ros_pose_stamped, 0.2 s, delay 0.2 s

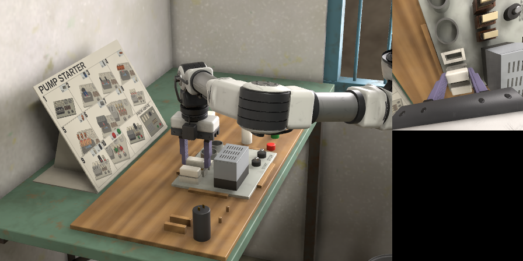R 725 75 56, 0 0 -100, -99 -16 0, 49. Camera -35 1311 791, 48 -78 -41, -86 -51 -3
pose: {position: {x: 0.7249, y: 0.0752, z: 0.0564}, orientation: {x: 0.761, y: -0.649, z: 0.000, w: 0.001}}
gripper: {position: 0.0490}

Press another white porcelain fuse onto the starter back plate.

pose: {position: {x: 0.7257, y: 0.0749, z: 0.0432}, orientation: {x: 0.761, y: -0.649, z: 0.000, w: 0.002}}
gripper: {position: 0.0401}
